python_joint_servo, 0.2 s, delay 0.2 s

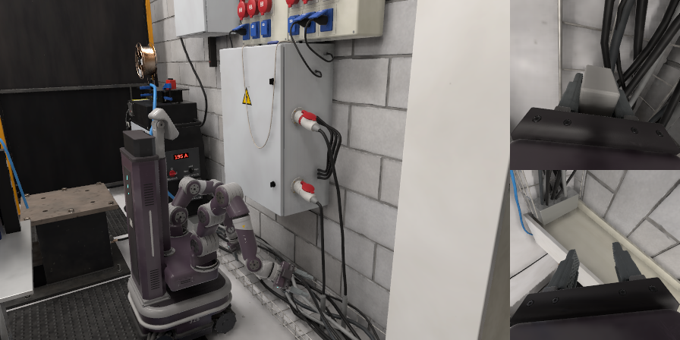R joints 77 20 14 122 -54 -51 67, 313 -610 448, 74 -52 -42, 65 41 64, 56. L joints 7 34 58 75 -26 -5 -71, 470 228 127, 27 0 -96, 96 0 27, 40. Torso joints 91. Camera -474 -1574 1271, 49 83 -28, 86 -51 -2
right.servo_j([1.348, 0.352, 0.240, 2.137, -0.937, -0.887, 1.164])
right.gripper.move(0.056)
left.servo_j([0.117, 0.596, 1.006, 1.315, -0.452, -0.088, -1.235])
left.gripper.move(0.040)
torso.move(0.091)

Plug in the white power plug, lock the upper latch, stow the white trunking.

right.servo_j([1.349, 0.327, 0.271, 2.118, -0.946, -0.881, 1.177])
left.servo_j([0.114, 0.795, 0.711, 1.496, -0.243, -0.156, -1.434])
left.gripper.move(0.030)
torso.move(0.089)
